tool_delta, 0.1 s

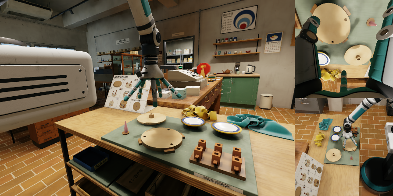R 15 137 592, 0 100 0, -10 0 100, 158, tips 0 -90 147, 113 -37 129, 53 73 147, -53 73 147, -113 -37 129. Base. Camera 325, -1 22 98, 100 4 0

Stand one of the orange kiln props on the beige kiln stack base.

R479471502500500485500t500500500i500500500l500500500 B500500500
